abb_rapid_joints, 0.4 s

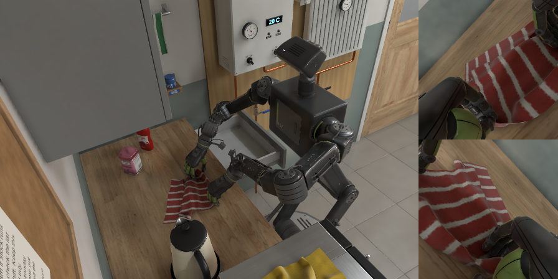R joints 34 43 -41 120 35 -80 36, 465 -165 929, 1 1 -100, 96 27 1, 35, tips 15 22 124, 21 72 126, 4 73 125, -13 72 121, -27 74 109. L joints 95 25 -115 116 41 -65 95, 462 21 940, 5 -1 -100, -97 24 -5, 0, tips 15 -49 120, 20 -55 125, 4 -51 123, -13 -49 122, -28 -51 109. Torso joints 464. Base. Camera 798 879 2002, -28 -73 -62, -90 43 -9
T_ROB_R: MoveAbsJ [34.4,42.6,-41.4,120.2,35.2,-80.4,36.5], vmax, fine, tool0;
T_ROB_R: g_MoveTo 35.4;
T_ROB_R: Set_thumb [15.0,21.7,124.2];
T_ROB_R: Set_index [21.1,71.8,125.6];
T_ROB_R: Set_middle [3.8,72.5,125.3];
T_ROB_R: Set_ring [-12.6,72.3,121.5];
T_ROB_R: Set_little [-27.5,74.0,109.5];
T_ROB_L: MoveAbsJ [95.5,24.6,-114.5,115.6,40.7,-65.0,95.4], vmax, fine, tool0;
T_ROB_L: g_MoveTo 0.0;
T_ROB_L: Set_thumb [14.9,-48.9,120.2];
T_ROB_L: Set_index [20.3,-55.2,125.4];
T_ROB_L: Set_middle [4.0,-50.9,123.5];
T_ROB_L: Set_ring [-12.8,-49.4,121.9];
T_ROB_L: Set_little [-27.5,-51.2,108.8];
Set_torso [464.3];
Set_base [0.0,0.0,0.0];

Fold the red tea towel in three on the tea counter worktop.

T_ROB_R: MoveAbsJ [37.7,42.5,-39.8,122.2,38.4,-84.9,36.8], vmax, fine, tool0;
T_ROB_R: g_MoveTo 33.6;
T_ROB_R: Set_thumb [15.0,22.7,124.2];
T_ROB_R: Set_index [21.1,70.8,125.6];
T_ROB_R: Set_middle [3.8,71.4,125.3];
T_ROB_R: Set_ring [-12.6,70.3,121.4];
T_ROB_R: Set_little [-27.5,72.1,109.5];
T_ROB_L: Set_thumb [18.1,-61.7,114.0];
T_ROB_L: Set_index [19.7,-41.0,119.3];
T_ROB_L: Set_middle [4.3,-48.8,122.3];
T_ROB_L: Set_ring [-12.8,-49.3,121.9];
T_ROB_L: Set_little [-27.5,-51.1,108.8];
